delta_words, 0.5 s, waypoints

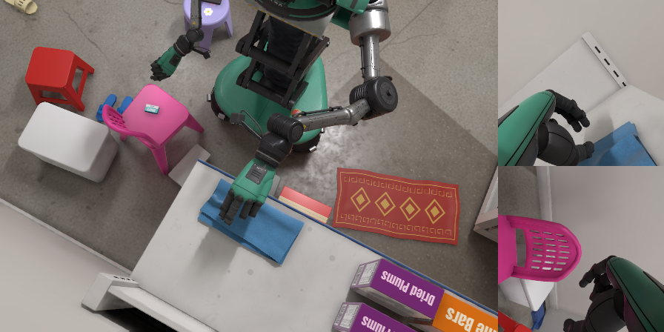R -333 1612 854, -77 61 17, -22 1 -98, 34, tips 15 13 125, 15 80 126, 7 43 74, -10 40 66, -21 39 60. L -21 1005 184, -31 79 -53, 40 62 68, 20, tips 15 -29 125, 24 -64 126, 7 -65 125, -10 -40 66, -21 -39 59. Camera 2189, 2 96 28, 100 -2 0

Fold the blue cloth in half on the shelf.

R open 1i500501500m500500500r500500500l500500500 L left 31 down 11 away 36 tipaway 29 ccw 1 tipright 16 open 1t500500500m500500500r500499500l500500499
